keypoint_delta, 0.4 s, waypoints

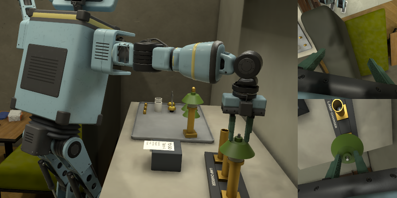R 270 334 797, 0 100 0, 99 0 -12, 33. L -375 170 1794, 0 100 0, -84 0 54, 110. Base. Camera 1382, 1 28 96, 100 -4 0

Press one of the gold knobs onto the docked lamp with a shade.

R500495500 L500500500
